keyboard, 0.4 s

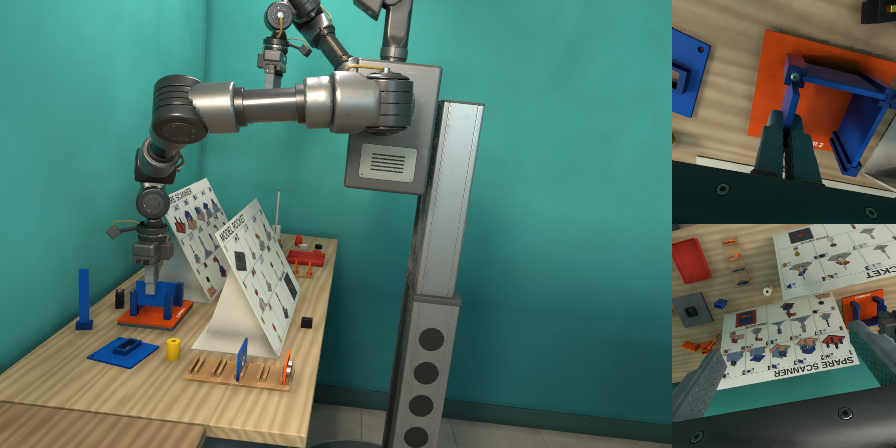R -173 3 1423, 0 100 0, -4 0 -100, 110. L -386 458 1123, 1 100 0, 4 0 100, 4. Base. Camera 546, 2 23 97, 99 -10 0

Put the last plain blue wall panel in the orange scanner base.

L> f10 w1 x4
